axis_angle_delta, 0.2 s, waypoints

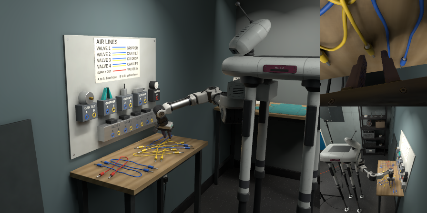R 723 -165 900, 3 -52 -86, 100 7 -1, 27. Base. Camera -270 1587 1491, 50 -84 -19, -86 -51 0

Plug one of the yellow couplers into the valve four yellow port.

position: -0.7 -0.4 -1.4; rotation: 0.81 0.06 0.58 4.0
base: 0.0 0.0 0.0
